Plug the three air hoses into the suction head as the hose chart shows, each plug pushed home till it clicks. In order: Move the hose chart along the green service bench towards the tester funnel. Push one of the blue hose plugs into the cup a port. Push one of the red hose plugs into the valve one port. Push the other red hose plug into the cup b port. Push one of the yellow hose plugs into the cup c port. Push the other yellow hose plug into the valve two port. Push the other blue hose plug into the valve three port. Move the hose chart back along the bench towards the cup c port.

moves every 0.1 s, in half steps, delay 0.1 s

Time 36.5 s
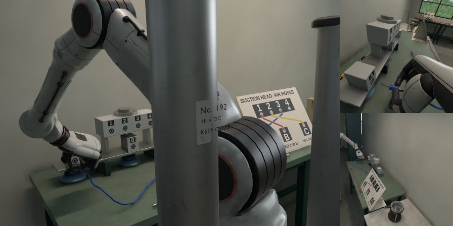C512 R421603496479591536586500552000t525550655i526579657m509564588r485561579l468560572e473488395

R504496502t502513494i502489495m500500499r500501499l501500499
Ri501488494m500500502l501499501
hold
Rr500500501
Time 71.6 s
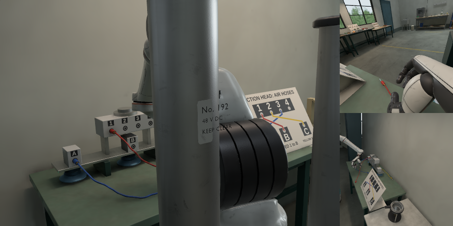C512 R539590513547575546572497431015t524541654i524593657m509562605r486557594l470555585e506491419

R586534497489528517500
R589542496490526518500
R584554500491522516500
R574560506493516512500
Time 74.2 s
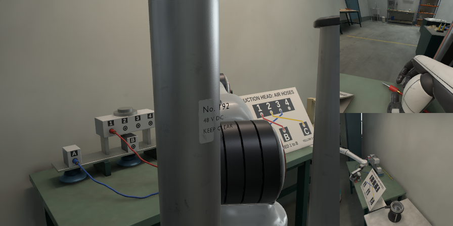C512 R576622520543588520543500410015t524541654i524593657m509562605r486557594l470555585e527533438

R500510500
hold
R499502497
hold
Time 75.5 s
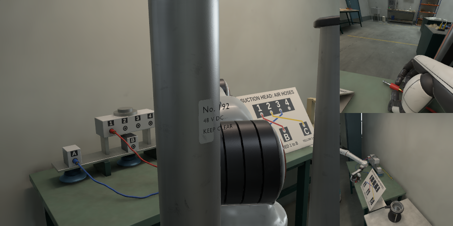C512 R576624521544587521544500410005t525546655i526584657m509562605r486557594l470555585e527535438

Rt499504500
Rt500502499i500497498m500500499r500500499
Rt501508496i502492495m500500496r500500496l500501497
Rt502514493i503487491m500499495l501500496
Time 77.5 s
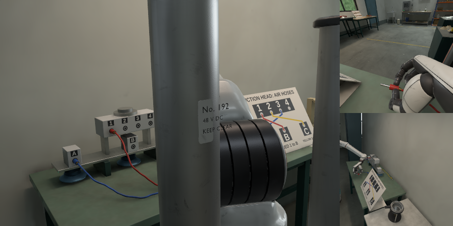C512 R554604522544582538563503422000t524550654i530579657m509564589r486561579l469559572e514507430

R427488492510466499500
R430492491507464499500t505524487
R432492491504464500500
R437494491503464504500
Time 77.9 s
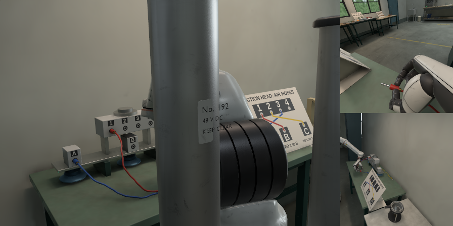C512 R537601522533577555581506442000t524550654i527579656m509564589r486561579l469559572e507494421

R439496492502464505500
R439496492499462506500
R442496494497462505500
R442496494494462506500
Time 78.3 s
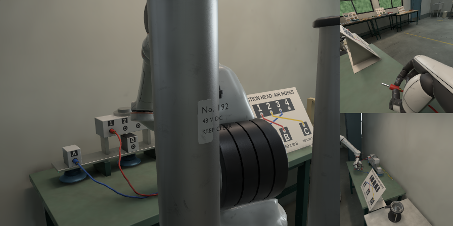C512 R522600521515577562594508466000t524550654i527579656m509564589r486561579l469559572e504485414

R445498493492464507500
R447498494490464506500
R447498496490464506500
R447498496488464505500
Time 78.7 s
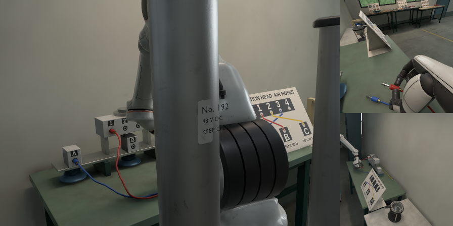C512 R508601520496580560599511493000t524550654i527579656m509564589r486561579l469559572e504480408

R449498497486464504500
R448500499486464504500
R449500502486464504500
R447500505486464504500
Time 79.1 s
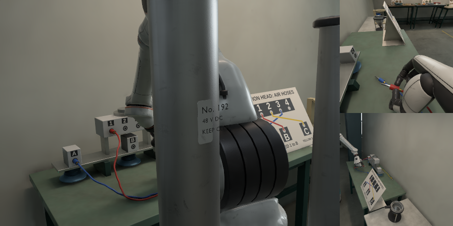C512 R496601519479585549597514518000t524550654i527579656m509564589r486561579l469559572e504477405

R447500510486464504500
R441500520487464502500
R434502534489466503500
R439502542492474502500
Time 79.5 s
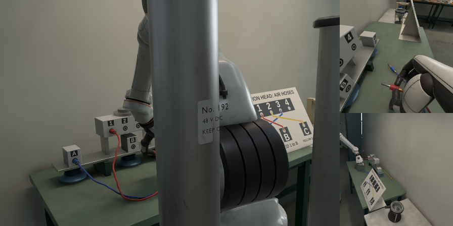C512 R482602521467588533589518542000t524550654i527579656m509564589r486561579l469559572e504478406

R456500544
R475496534
R491498516
hold
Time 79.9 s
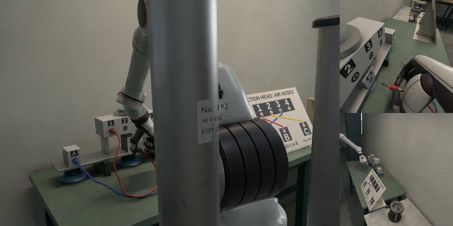C512 R472603529463589525584520551000t524550654i527579656m509564589r486561579l469559572e501484411

Rt506521490i504480488m500500499r500501499
R501498498t505517492i503484491m500501497r499502498l500501498
Rt504512495i502488494
Rt503511495i501489494m500501499l500500499
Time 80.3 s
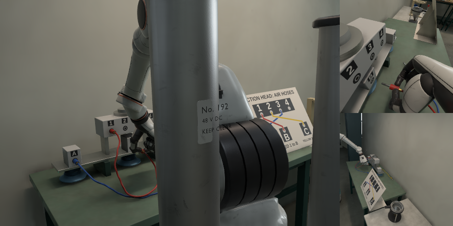C512 R472603530463589526584521551000t525550654i527579657m509564588r486562579l469560572e501484411

Rt503511495i498488493m500500501r500499500l501500501
hold
hold
R498498504500498500500
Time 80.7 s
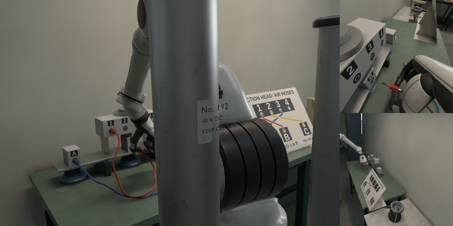C512 R471603530463589526584521551001t526550654i526579657m509565588r485562578l468560571e501484411

R495496509
R492496514500498500500
R489498517500496500500
R486498517
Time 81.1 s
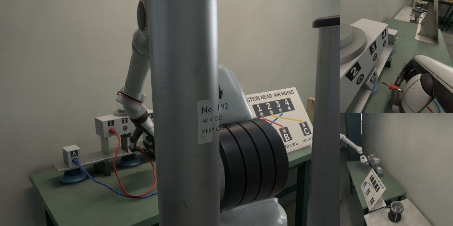C512 R470602532462589525583521552001t526550654i526579657m509565588r485561578l468560571e501485413

R488496518500498500500
R491496513
R494496511
R496498507
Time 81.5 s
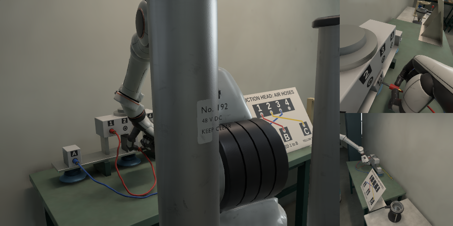C512 R467602536462589524582521553001t526550654i526579657m509565588r485561578l468560571e499489415

R497500505
hold
R500496500t503514494i503486492m500499501r500500501l501499501
Rt503516493i504484490
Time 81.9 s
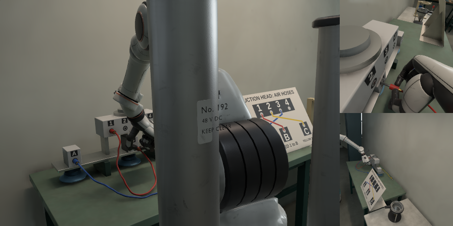C512 R467602537462589524582521553001t526550654i526579657m509565588r485561578l468560571e499490416

Rt503519492i504482489
Rt502518492i501481488
Ri497479486
Ri503481488r500500499
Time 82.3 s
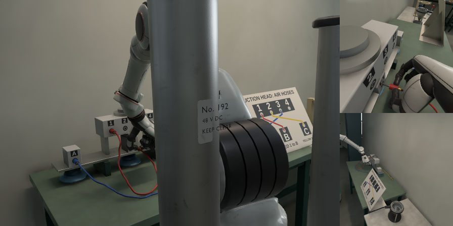C512 R467602537462589524582521553000t525551654i527580657m509564589r486561579l469559572e499490416

Rt504512494i502485491m500501499r500501498l500501499
Rt503510496i502488493
Rr500500499
Rm500500501l501500501
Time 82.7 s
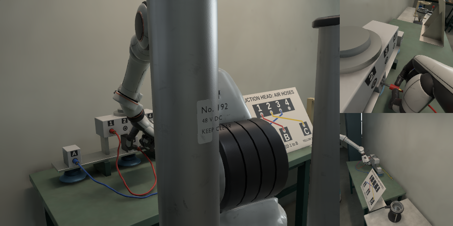C512 R466602537462589524582521553000t525550654i526579657m509565588r486562578l468560571e499490416

R498498499
R496498503
R495498504
R494498506
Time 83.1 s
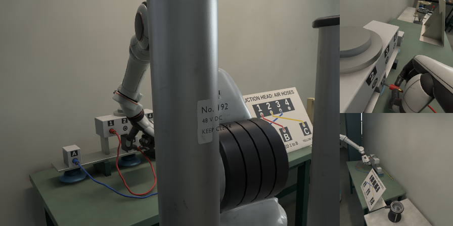C512 R466602538462589524582521553001t525550654i526579657m509565589r486561578l468560572e499490416

R494498506
R493496508t503512495i503487493r500500501l501499501
R493496510t503515493i503485491
R492498511t504517492i504483490
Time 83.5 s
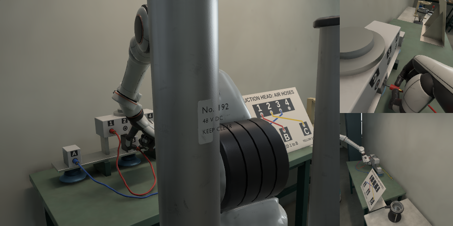C512 R466602539462589524582521553000t525550654i526579657m509565589r486561579l469560572e498491417

R491498509t504519491i504480488
Rt505522489i505478486
Rt505524487i505476484
hold
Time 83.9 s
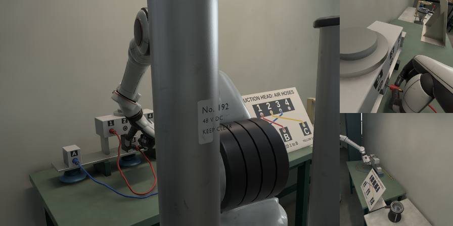C512 R465603540462589524582521553000t525550654i526579657m509565589r486561580l469559572e498493417

hold
R496494503
R495494504
R492494511
R485496519
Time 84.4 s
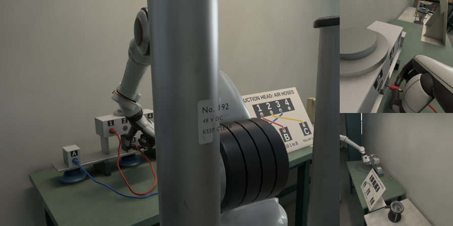C512 R465603540462589524582521553000t525550654i527579657m509565589r486561580l469559572e498493417

R479496525
R478494529t504524487
R483494523
hold
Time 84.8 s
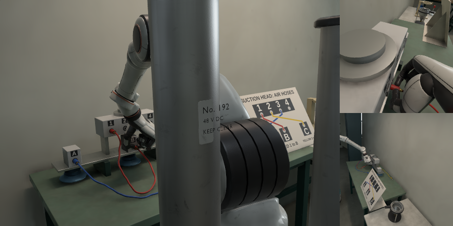C512 R463603543462589524582521553000t523551654i526579657m509565589r486561580l469559572e497496420

R491494513
R493494508
hold
hold
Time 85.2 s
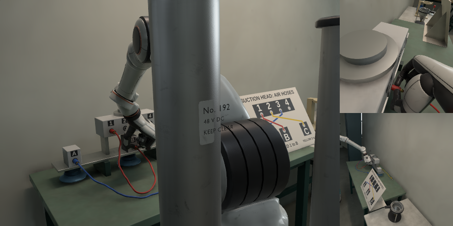C512 R462603544462589524582521553000t521551653i526580657m509565589r486561580l469559572e497497420

R494494506t504517492i503482490
Rt501505498i501494497
R494494506t500499500i499500500
R495496504t500498500i499501500
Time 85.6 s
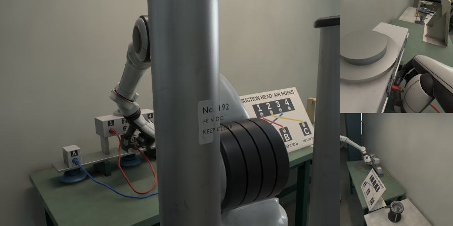C512 R462602544462589524582521553000t520551654i527580657m509565589r486561580l469559572e497496420

R498498499t501498500i500502500
R501500494t500497500i500502500
Rt501493500i499509499m500499503r500499502l500499502
R503498495t502491501i498513499m500498509r500496505l501498505
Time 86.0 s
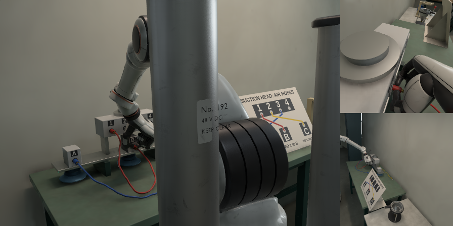C512 R462602544462589524582521553004t521548654i526583657m509565589r486561580l469559572e496496420

R506494494t503494501i498512499m500497510r500495506l500498504
R508490493i499504500m500498511r500498508l501498507
R511486488m500500508r500500506l500500505
R516480484i500498500r500499504
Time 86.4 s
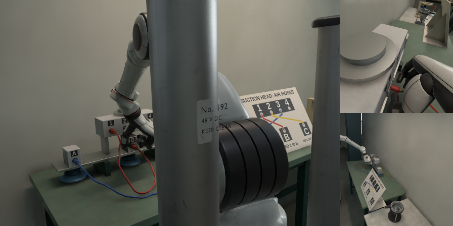C512 R463601543462589524582521553016t524541654i524594656m509561601r486557588l469556579e497495419

R519474481r500500503l501500502
R519476478i500499500m500500501r500500503l501500502
R515480481
R511486488r500500502l500499502
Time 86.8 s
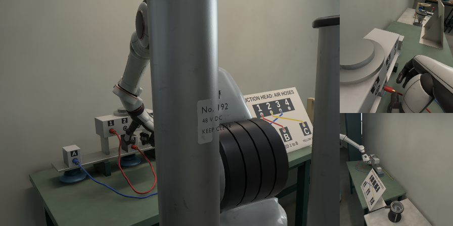C512 R467597539462589525582521553016t524541654i524593656m509562605r486557592l470557583e499489415

R506492494
Rm500500501
R501498498
hold
hold
